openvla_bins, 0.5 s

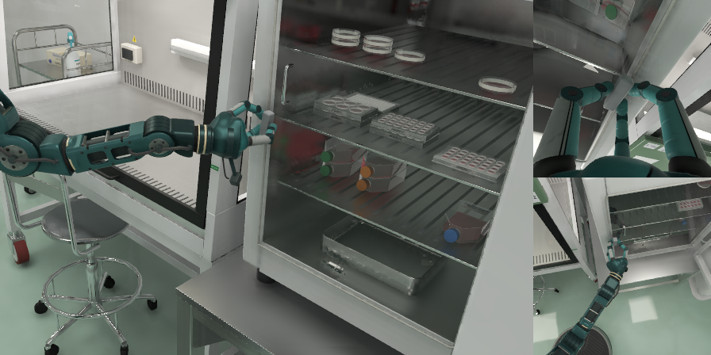R -8 -118 1156, 65 -30 70, -75 -43 50, 21, tips 0 -23 152, 15 8 150, -14 8 150. Camera 1616, 7 -89 -44

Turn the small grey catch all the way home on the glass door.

127 128 128 106 138 104 8 128 128 128 130 127 128 126 128 128
